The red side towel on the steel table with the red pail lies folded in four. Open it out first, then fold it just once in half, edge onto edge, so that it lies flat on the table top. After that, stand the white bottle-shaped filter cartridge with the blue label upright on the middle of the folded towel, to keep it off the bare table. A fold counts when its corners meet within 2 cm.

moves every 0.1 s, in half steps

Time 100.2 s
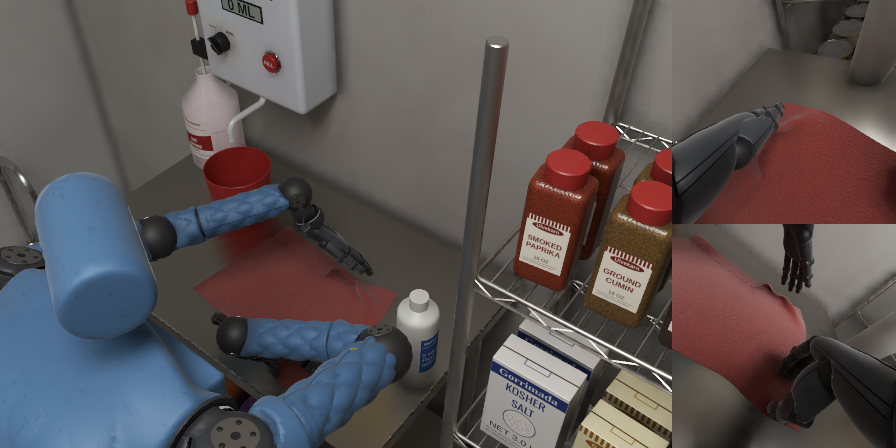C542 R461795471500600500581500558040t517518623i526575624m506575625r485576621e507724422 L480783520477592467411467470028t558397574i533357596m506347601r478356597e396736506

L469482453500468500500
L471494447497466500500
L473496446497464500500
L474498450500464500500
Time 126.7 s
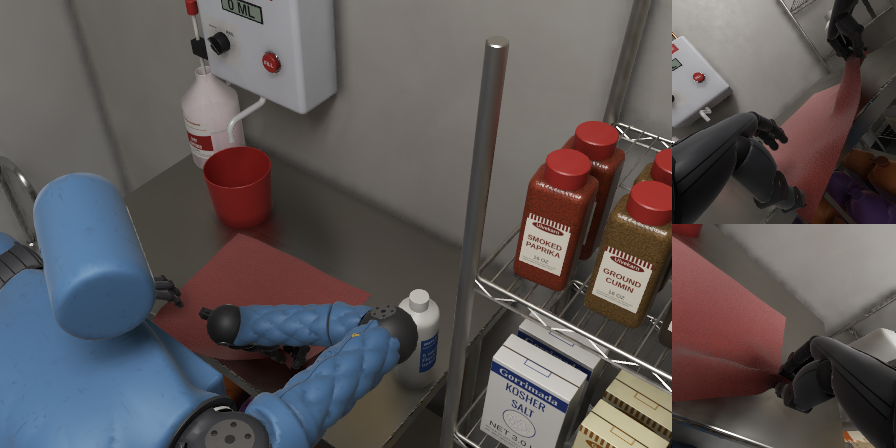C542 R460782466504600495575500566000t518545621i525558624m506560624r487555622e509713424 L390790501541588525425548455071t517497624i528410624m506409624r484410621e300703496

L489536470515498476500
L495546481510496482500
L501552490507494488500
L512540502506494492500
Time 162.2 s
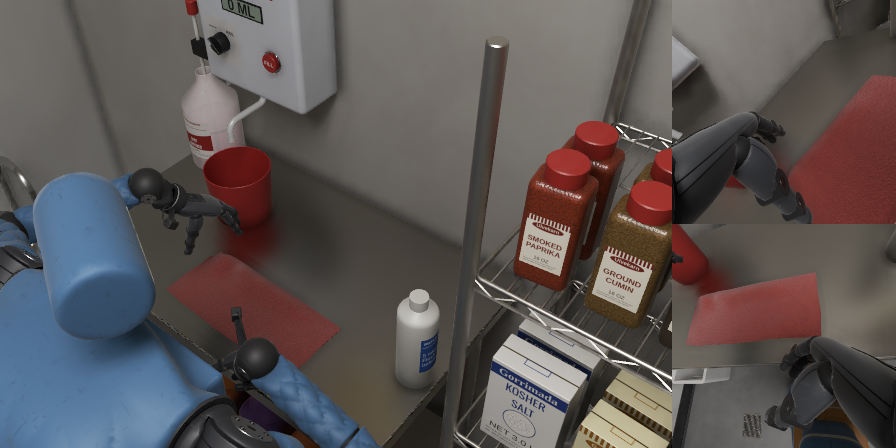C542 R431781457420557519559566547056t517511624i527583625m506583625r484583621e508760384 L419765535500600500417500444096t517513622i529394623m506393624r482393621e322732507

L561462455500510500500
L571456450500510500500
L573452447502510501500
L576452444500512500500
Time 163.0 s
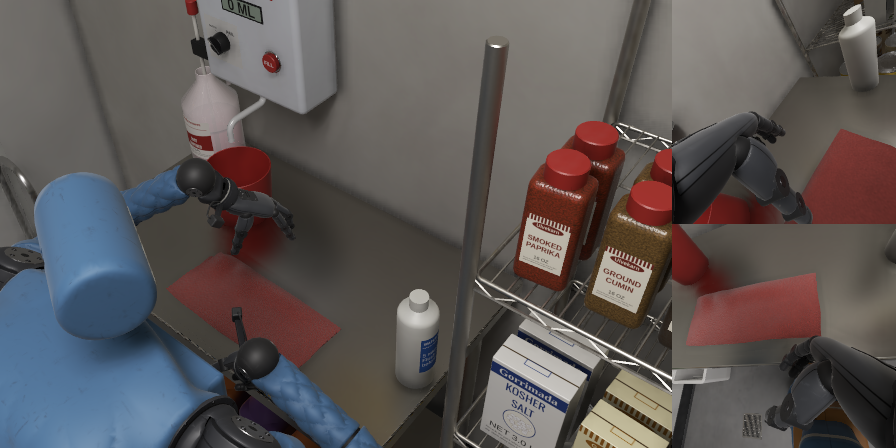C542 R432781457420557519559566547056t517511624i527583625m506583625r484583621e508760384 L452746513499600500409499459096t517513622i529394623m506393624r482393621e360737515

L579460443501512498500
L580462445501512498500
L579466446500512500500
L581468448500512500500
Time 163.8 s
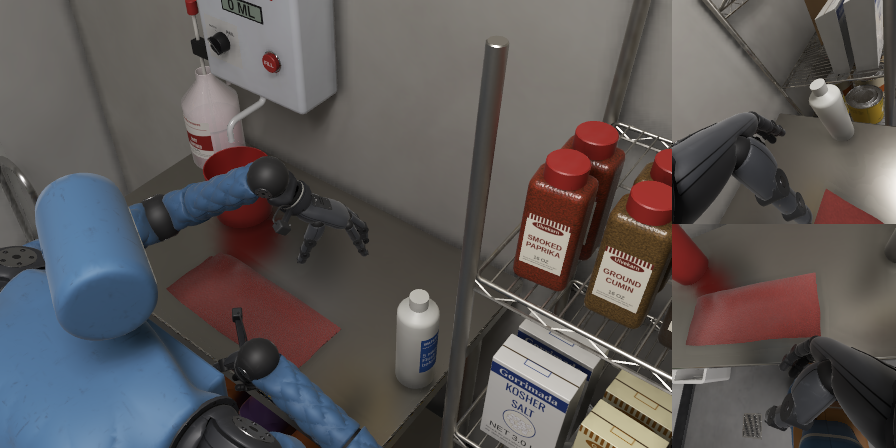C542 R432781457420557519559566547056t517511624i527583625m506583625r484583621e508760384 L486734491498600500403499475096t517513622i529394623m506393624r482393621e401725509

L583476447500512497500e568454469
L583480447500512497500
L585488449500512497500
L585496449500510497500e560452454
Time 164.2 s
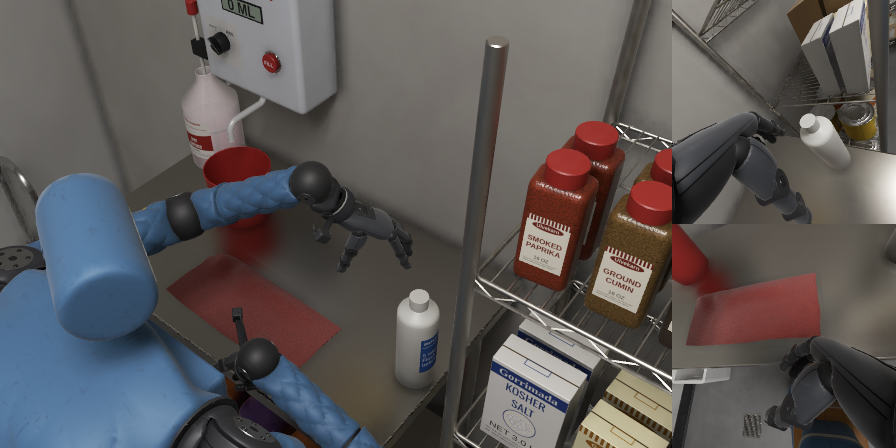C542 R432781457420557519559566547056t517511624i527583625m506583625r484583621e508760384 L508730478499600500401499486096t517513622i529394623m506393624r482393621e416716499

L584502450500508497500e552436457
L579504456500506497500e548436452
L564506465500504497500e540452453
L546504473500502497500e529468459
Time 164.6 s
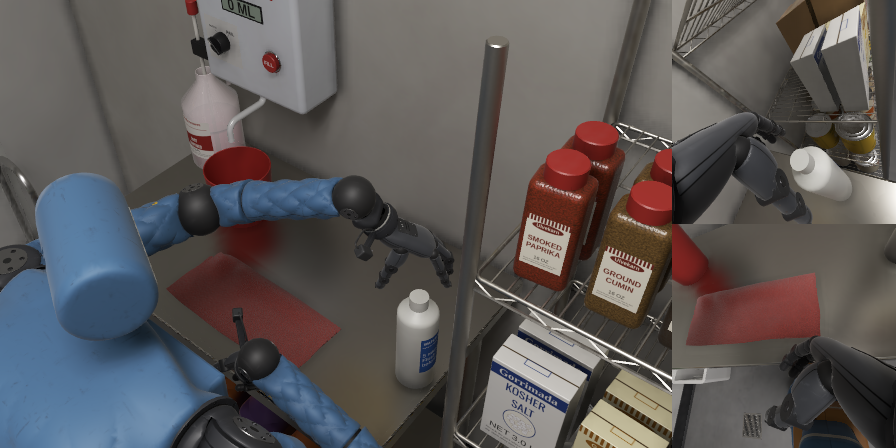C542 R432781457420557519559566547056t517511624i527583625m506583625r484583621e508760384 L525732469499600500401499490096t517513622i529394623m506393624r482393621e427703489

L523502485500502497500e518486476
hold
hold
L496496502
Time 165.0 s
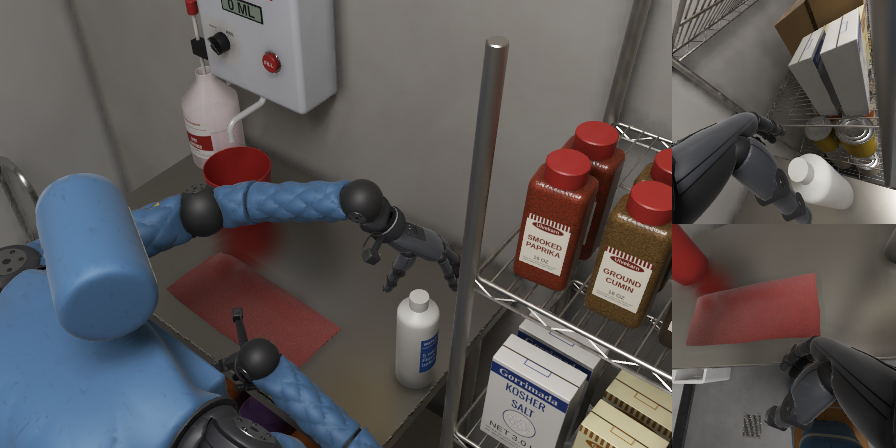C542 R432781457420557519559566547056t517511624i527583625m506583625r484583621e508760384 L527732468499600500400499490096t517513622i529394623m506393624r482393621e429701486

L497500500
L497518495e497504503
L498538490e497508503
L498550490e496506505
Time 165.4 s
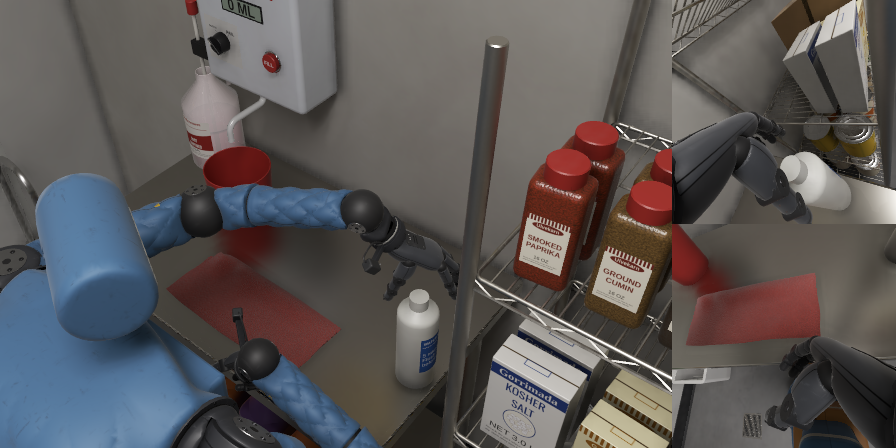C542 R432780457420557519559566547056t517511624i527583625m506583625r484583621e508760384 L527738467500600500400500490096t517513622i529394623m506393624r482393621e429701486

L498554493498500499500e494500508
L497554497e495504506
L496554499e499516502
L496548499
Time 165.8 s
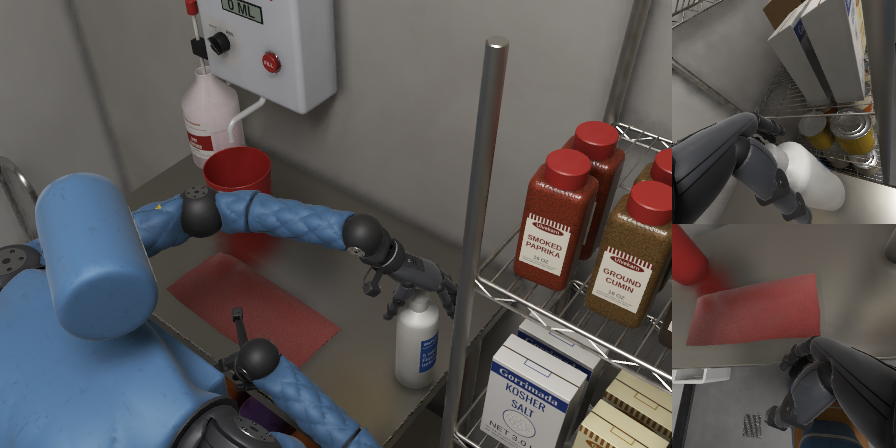C542 R432780457420557519559566547056t517511624i527583625m506583625r484583621e508760384 L527749466500600500400500490096t517513622i529394623m506393624r482393621e428703487

L497538500
L497520500
hold
hold
Li500503501m500503500r500503500
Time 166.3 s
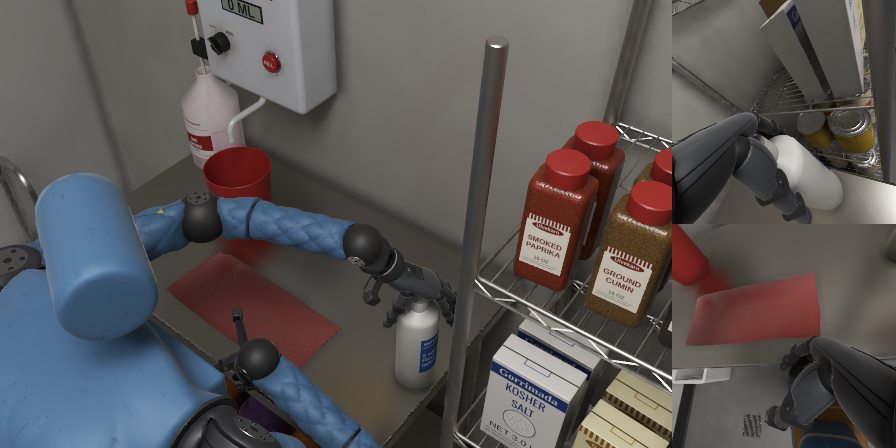C542 R432780457420557519559566547056t517511624i527583625m506583625r484583621e508760384 L527755466500600499400500490096t517513622i529394623m506393624r482393621e428706487

Li499508501m500509500r501509500
Li499511501m500513500r501512500
Li499513500m500513500r501512500
Li499512500m500512500r501512500
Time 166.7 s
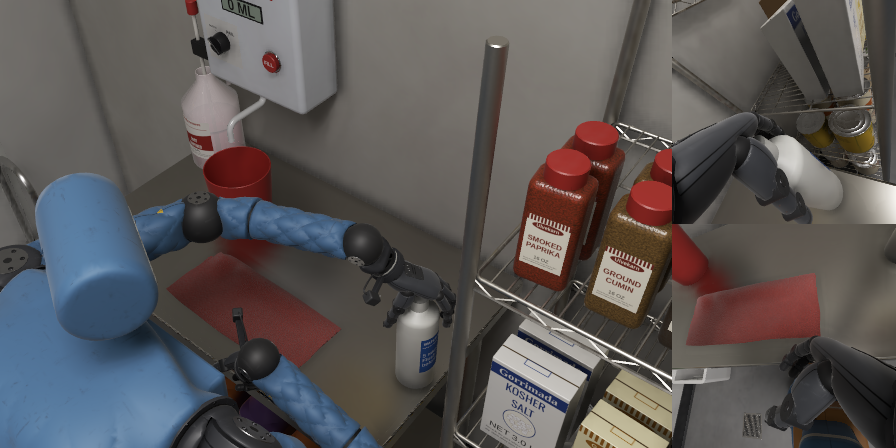C542 R432781457420557519559566547056t517511624i527583625m506583625r484583621e508760384 L527755466500600499400500490090t517514622i528408625m506407624r483406621e428706487

Li499512500m500512500r501512500
Lt500498500i500501500m500504500r501507500
Lt500490503i500503500m500499500
Lt500477505i499508500m500502500
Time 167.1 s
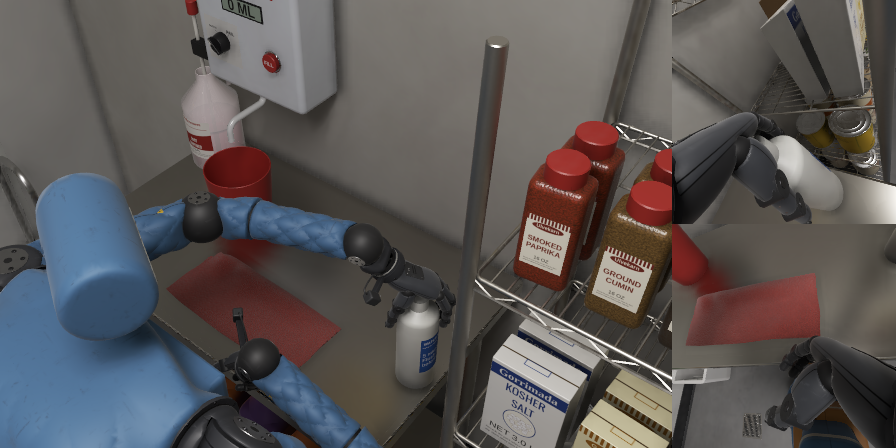C542 R432781457420557519559566547056t517511624i527583625m506583625r484583621e508760384 L527755466500600500400500490083t517511622i527412625m506412624r484415621e428706487

Lt501466504i499516499m500507499
Lt501470503i499517499m500509499
Lt501470502i498523498m500515498r500503500
Lt501474502i498524498m500516498r500504500
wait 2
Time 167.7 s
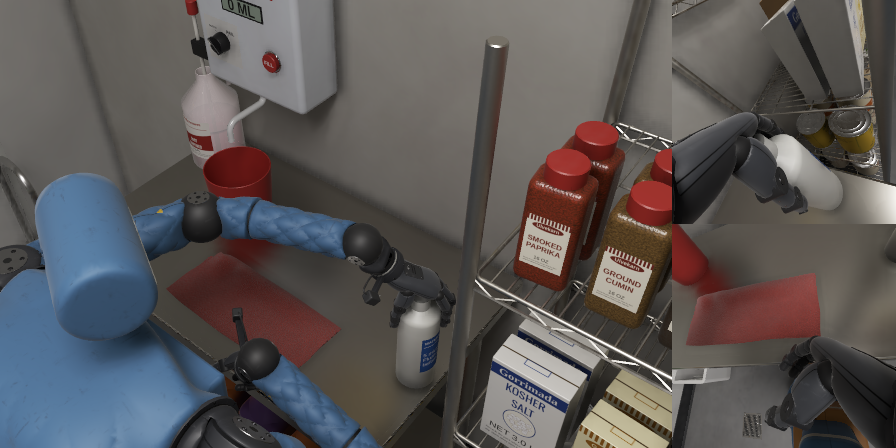C542 R432781457420557519559566547056t517511624i527583625m506583625r484583621e508760384 L527755466500600500400500490075t516502625i527412625m506410625r484418621e428706487

L496488499
L496478499
L494468500
L487464503
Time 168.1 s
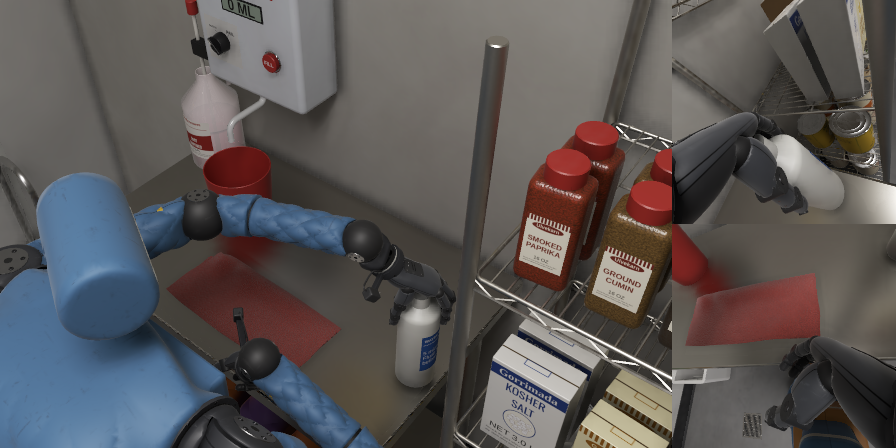C542 R432781457420557519559566547056t517511624i527583625m506583625r484583621e508760384 L527753466500600499400500490075t516502625i527412625m506410625r484418621e427705488

L478468508
L473476511
L470484514
L474488512
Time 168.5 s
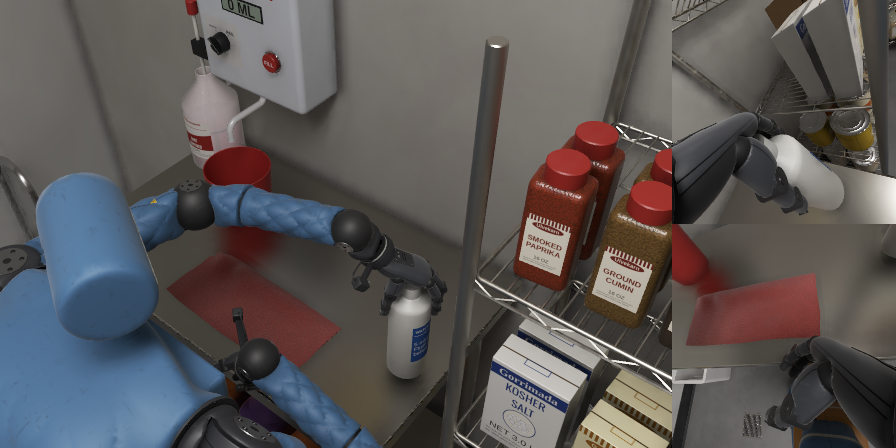C542 R432780457420557519559566547056t517511624i527583625m506583625r484583621e508760384 L522748469500600500400500490075t516502625i527412625m506410625r484418621e423703493

L484490507
hold
L497492497t503474502i498524498
hold
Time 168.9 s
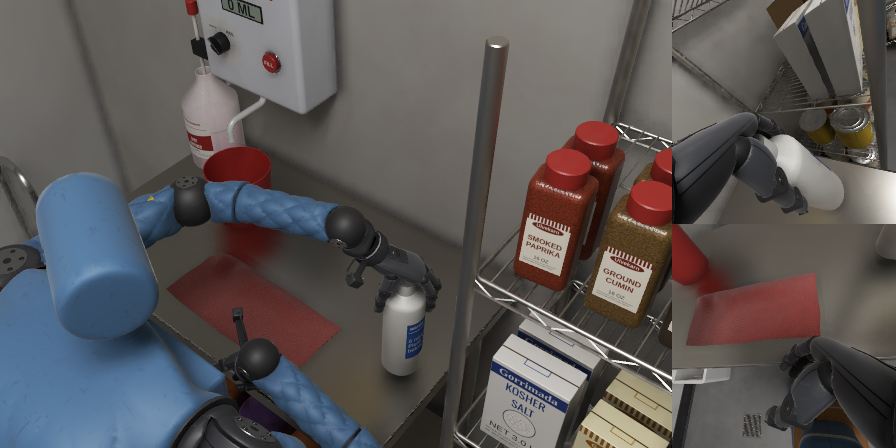C542 R432781457420557519559566547056t517511624i527583625m506583625r484583621e508760384 L520748470500600499400500490075t516502625i527412625m506410625r484418621e422703495

hold
hold
L496492499
L494492500
hold
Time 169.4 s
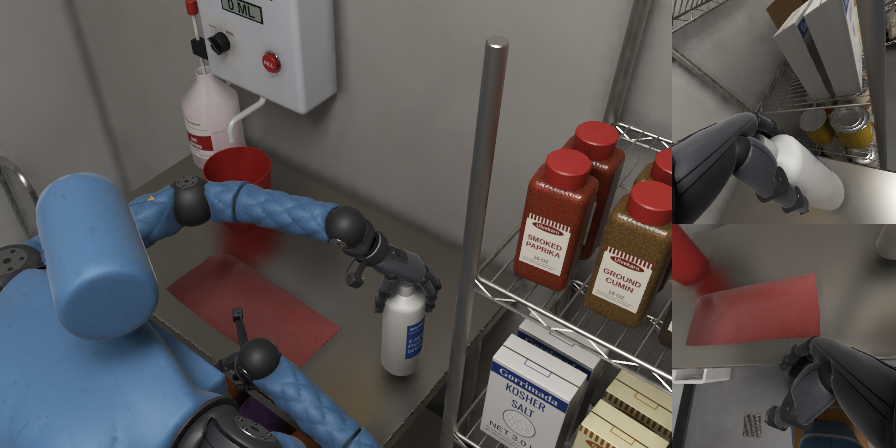C542 R432781457420557519559566547056t517511624i527583625m506583625r484583621e508760384 L520748470500600499400500490074t517502625i527412625m506411625r484418621e422703495

Lt501475502
hold
hold
L481492507501498498500
